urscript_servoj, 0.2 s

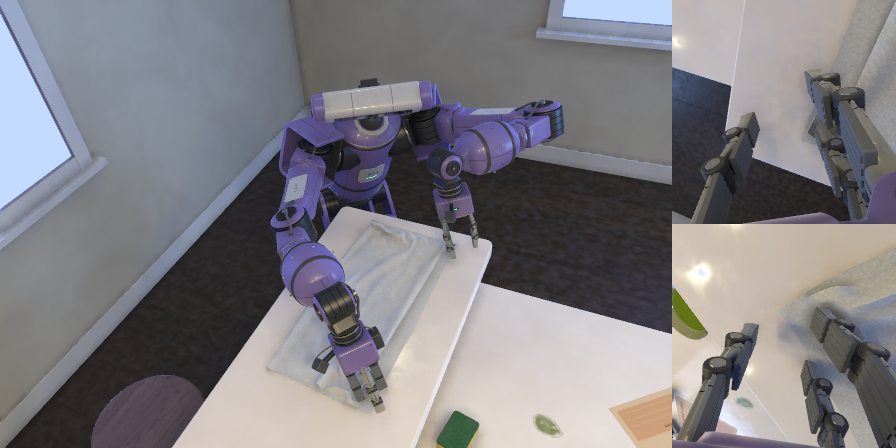R joints 114 54 -59 35 -94 84 97, 844 -296 34, 33 15 -93, -94 3 -33, 50. L joints 127 68 -75 122 -83 97 64, 506 97 34, 21 14 -97, -30 -93 -20, 51. Torso joints 415. Camera 1471 -482 1111, -73 18 -66, 32 94 -10
servoj([1.9967, 0.9465, -1.0294, 0.6152, -1.6355, 1.4577, 1.6861]) # right
rq_move(156) # right
servoj([2.2112, 1.1832, -1.3083, 2.1351, -1.4571, 1.6904, 1.1090]) # left
rq_move(153) # left
set_torso([0.415])

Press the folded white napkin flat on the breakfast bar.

servoj([1.9950, 0.9447, -1.0282, 0.6108, -1.6346, 1.4533, 1.6819]) # right
servoj([2.2107, 1.1973, -1.3094, 2.1506, -1.4497, 1.6981, 1.1566]) # left
rq_move(154) # left
